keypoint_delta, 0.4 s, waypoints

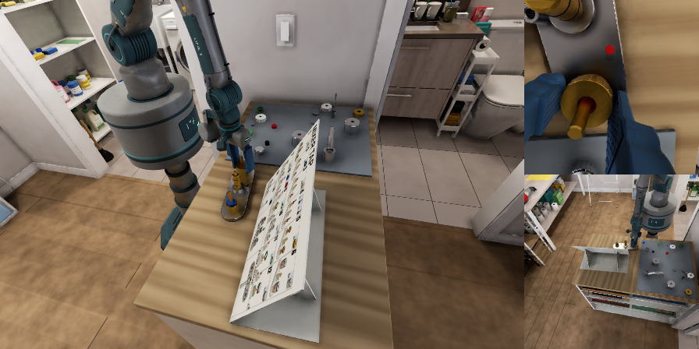R -129 570 639, 0 100 0, -81 0 58, 44. Base. Camera 615, -6 70 71, 100 8 0

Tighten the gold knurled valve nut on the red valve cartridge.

R505500504482501492517500511
